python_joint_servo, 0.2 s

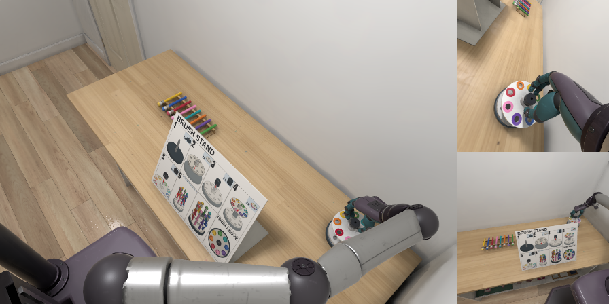R joints 40 87 64 31 -28 79 -93, 685 -182 945, 0 0 -100, 28 96 0, 37, tips 14 21 124, 24 72 125, 6 73 125, -10 40 66, -21 39 59. Torso joints 781. Base. Camera 114 -273 1836, 39 48 -79, 78 -63 0
arm.servo_j([0.696, 1.513, 1.114, 0.545, -0.490, 1.379, -1.618])
arm.gripper.move(0.037)
arm.move_thumb(0.014, 0.021, 0.124)
arm.move_index(0.024, 0.072, 0.125)
arm.move_middle(0.006, 0.073, 0.125)
arm.move_ring(-0.010, 0.040, 0.066)
arm.move_little(-0.021, 0.039, 0.059)
torso.move(0.781)
base.move(0.000, 0.000, 0.000)

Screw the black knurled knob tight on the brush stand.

arm.servo_j([0.700, 1.509, 1.114, 0.552, -0.489, 1.377, -1.616])
arm.move_thumb(0.015, 0.021, 0.124)
arm.move_middle(0.007, 0.073, 0.125)
arm.move_little(-0.021, 0.039, 0.060)
